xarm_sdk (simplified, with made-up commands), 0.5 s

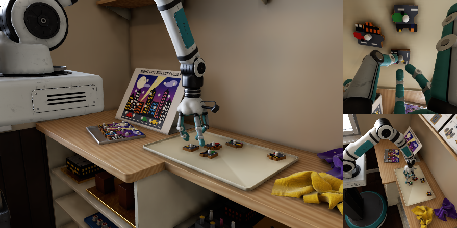R 581 73 54, 0 0 -100, -73 68 0, 24, tips 0 -20 146, 110 -36 132, 12 16 147, -12 16 146, -112 -36 130. Base. Camera -81 -649 371, 60 77 -23, 79 -62 0
arm.set_servo_cartesian([580.6, 72.9, 53.8, 179.9, -0.2, -132.8])
arm.set_gripper_position(130)
arm.move_thumb(0.0, -20.1, 146.1)
arm.move_index(110.4, -35.5, 131.6)
arm.move_middle(11.5, 16.2, 146.5)
arm.move_ring(-12.0, 16.2, 146.4)
arm.move_little(-111.5, -36.3, 130.4)
base.move(0.0, 0.0, 0.0)

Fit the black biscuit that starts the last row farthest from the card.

arm.set_servo_cartesian([580.7, 72.3, 40.5, 180.0, -0.2, -132.7])
arm.set_gripper_position(116)
arm.move_thumb(0.0, -19.1, 146.1)
arm.move_index(112.4, -36.5, 128.6)
arm.move_middle(10.5, 15.2, 146.5)
arm.move_ring(-11.0, 15.2, 146.4)
arm.move_little(-112.7, -36.7, 129.1)
base.move(0.0, 0.2, 0.0)
